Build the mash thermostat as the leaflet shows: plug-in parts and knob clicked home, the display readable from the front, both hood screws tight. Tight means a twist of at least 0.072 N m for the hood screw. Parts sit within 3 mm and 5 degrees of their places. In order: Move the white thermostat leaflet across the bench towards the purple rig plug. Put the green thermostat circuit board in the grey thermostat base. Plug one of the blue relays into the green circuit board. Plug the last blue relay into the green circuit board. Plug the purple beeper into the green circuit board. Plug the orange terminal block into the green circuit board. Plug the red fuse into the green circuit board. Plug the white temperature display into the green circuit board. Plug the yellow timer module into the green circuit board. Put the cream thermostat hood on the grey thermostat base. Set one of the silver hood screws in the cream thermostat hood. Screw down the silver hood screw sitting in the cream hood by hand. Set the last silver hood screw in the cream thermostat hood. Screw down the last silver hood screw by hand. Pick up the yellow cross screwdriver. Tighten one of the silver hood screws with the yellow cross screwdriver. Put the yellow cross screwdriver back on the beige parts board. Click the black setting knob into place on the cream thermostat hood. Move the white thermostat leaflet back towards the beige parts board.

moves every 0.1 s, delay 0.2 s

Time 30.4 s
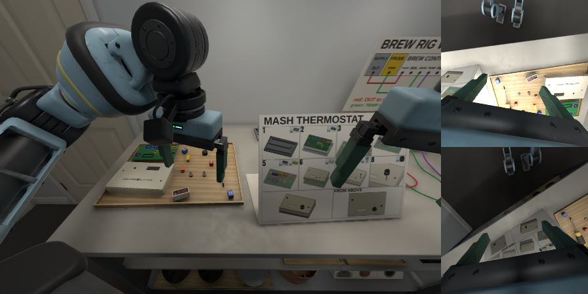C536 R555542281500600500406500534110e614522245 L485554305501600500406501535110e415531316 E520536

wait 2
B501497501
B501494503
B502492504
B503490505
B504487506
B504484507
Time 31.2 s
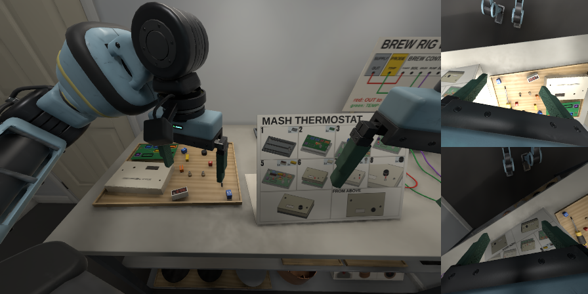C536 R555542281500600500406500534110e614522245 L485554305501600500406501535110e415531316 E520536

B505482508
B506480509
B506477510
B507475511
B508474512
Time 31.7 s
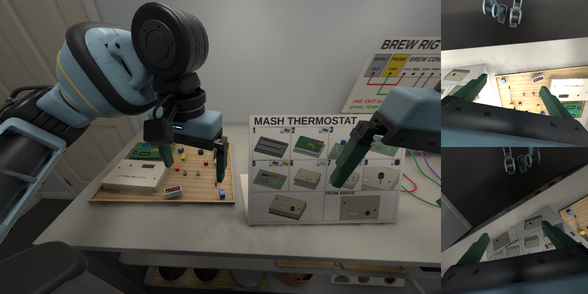C536 R555542281500600500406500534110e615522245 L485554305501600500406501535110e416531316 E520536

B508472513
B508469514
B509467515
B510466516
B510465516
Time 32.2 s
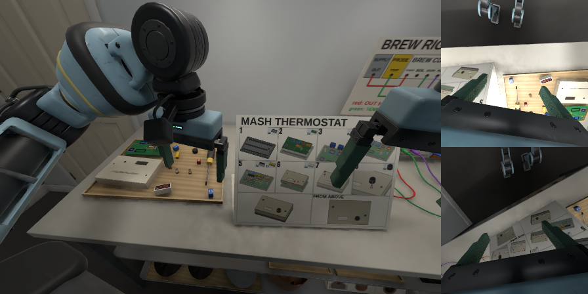C536 R555542281500600500406500534110e614522245 L485554305501600500406501535110e416531316 E520536

B511464517
B511463517
B511462518
B511461518
B511460518
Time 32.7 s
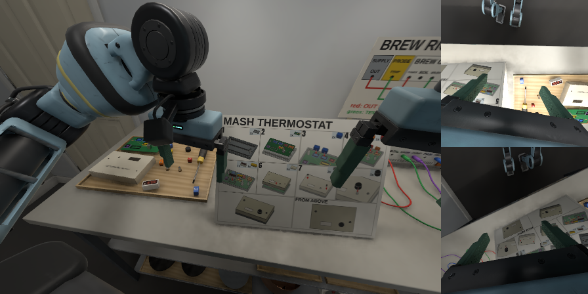C536 R555542281500600500406500534110e614522245 L485554305501600500406501535110e415531316 E520536

B511459518
B512460518
B512460519
B512459519
B511460519
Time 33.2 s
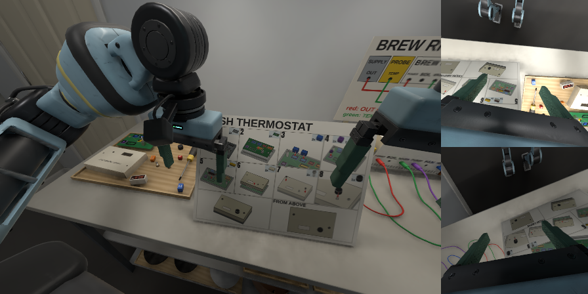C536 R555542281500600500406500534110e614522245 L485554305501600500406501535110e415531316 E520536

B511461518
B511461518
B511461517
B511462517
B511464517
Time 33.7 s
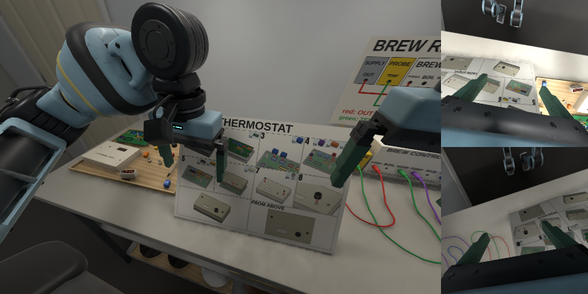C536 R555542281500600500406500534110e614522245 L485554305501600500406501535110e416531316 E520536

B510465516
B509466515
B509468515
B509470514
B508471513
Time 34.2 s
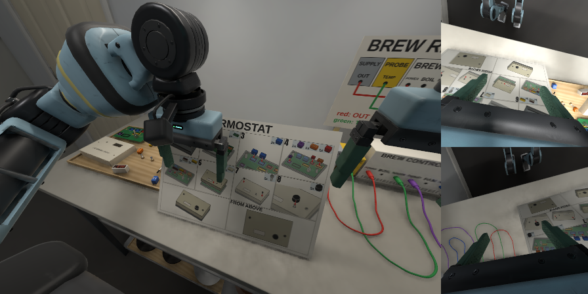C536 R555542281500600500406500534110e614522245 L485554305501600500406501535110e415531316 E520536

B508473512
B507476511
B506478510
B505480510
B505482509
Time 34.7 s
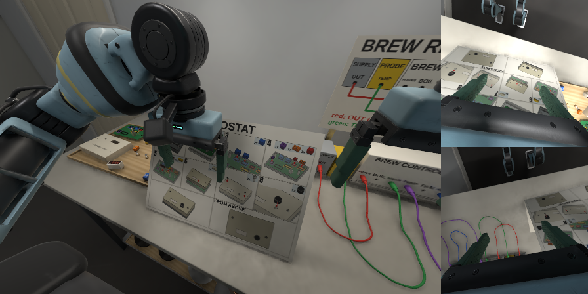C536 R555542281500600500406500534110e613522245 L485554305501600500406501535110e414531316 E520536

B504485507
B504487505
B503490504
B502492504
B501495503
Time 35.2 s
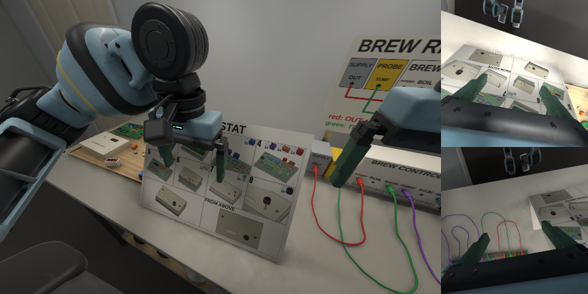C536 R555542281500600500406500534110e614522245 L485554305501600500406501535110e415531316 E520536

hold
hold
hold
hold
hold
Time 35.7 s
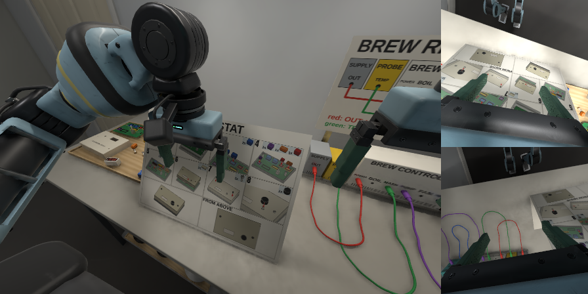C536 R555542281500600500406500534110e614522245 L485554305501600500406501535110e416531316 E520536

R493490503e494484500 L486500502e482495493
R484479506500500500460e486469499 L470500505e463486487
R476473511499501501460e479461501 L455499507e449485477
R473473515498504502460e473462503 L446499508e443490471
R475480520494514505460e472471507 L443499509e445501469
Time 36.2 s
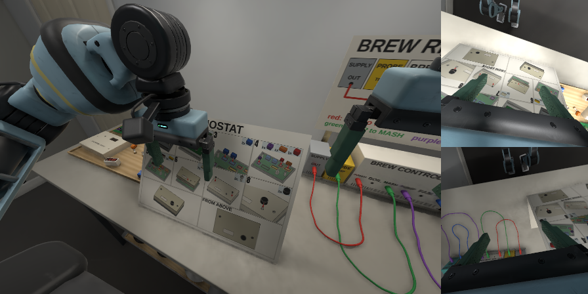C536 R551537283500600500406500535101e611516245 L476554306501600500406501535110e408528313 E520536

R477489524489524508470e474486514 L443500509e452510468
R479495527486528509500e475497519 L444500509
R479497529486528510500e476503520 L447500509
R478498530486529510500e476505520 L458500506
R478498530486529510500 L472500504
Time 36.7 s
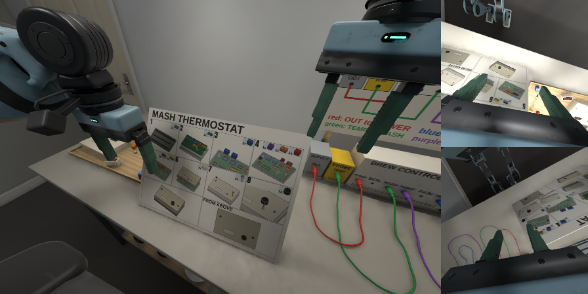C536 R537529297483597483428500569050e595504252 L444554311501600500406501535110e376531293 E520536

R478497531486528510500 L487499503
R478497532486528510500
R478497532486528509500
R478497532486528509500 L500500500
R477497533486529509500
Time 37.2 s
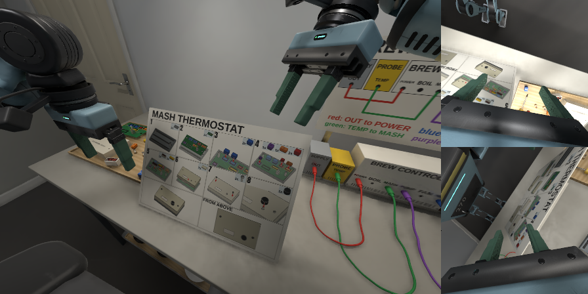C536 R526528312458587474467512594050e584508261 L436554312501600500406501535110e371534288 E520536

R478497533486529510500
R478496534487528510500
R479497533487527509500
R479501529488526508500
R481506522490522507500
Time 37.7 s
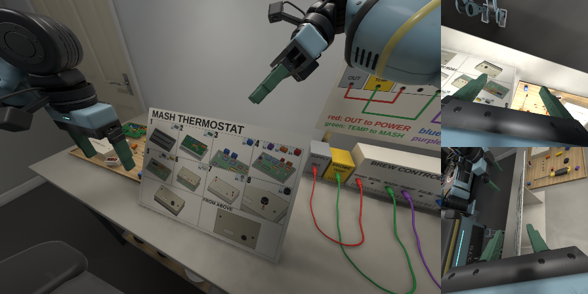C536 R513526331430570484518538591050e567514269 L436554312501600500406501535110e371533289 E520536

R484513510494513505500
R486519500
R489519495
R492515495
R496508497
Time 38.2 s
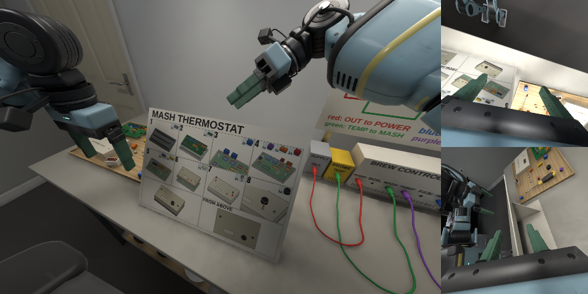C536 R504532336423564492533549581050e571518269 L436554312501600500406501535110e371533289 E520536

hold
hold
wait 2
R491507497500500500474
R482513495
R478517495
